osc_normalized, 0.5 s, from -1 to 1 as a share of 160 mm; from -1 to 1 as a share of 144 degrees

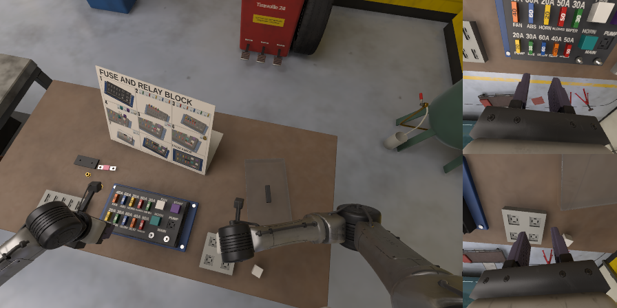R 207 -19 959, 0 0 -100, -12 -99 0, 39. L 314 343 1008, 0 0 -100, -50 -87 1, 35. Base. Head -11 69. Camera 215 -11 1660, 36 -7 -93, -20 -98 0

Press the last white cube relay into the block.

[-0.486, -0.266, -0.157, 0.000, 0.002, 0.299, 0.17, 0.125, 0.704, -0.021, 0.001, -0.002, 0.000, 0.26, 0.000, 0.000, 0.000, 0.000, 0.000]
